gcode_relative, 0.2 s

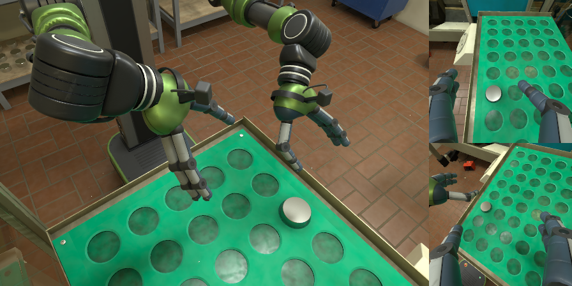R 837 -183 352, 47 40 -78, 59 -81 -6, 126, tips 0 -75 145, 12 74 146, -12 74 147. L 902 15 261, 71 -4 -71, -8 -100 -2, 101, tips 0 39 146, 12 -79 145, -12 -79 145. Camera 1059 -354 726, -49 38 -78, 58 81 3

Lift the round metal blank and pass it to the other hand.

T1 G91 G1 X-0.3 Y0.1 Z-18.0
T2 G91 G1 X0.4 Y0.2 Z-18.3 A0.0 B0.0 C0.0 S101.3
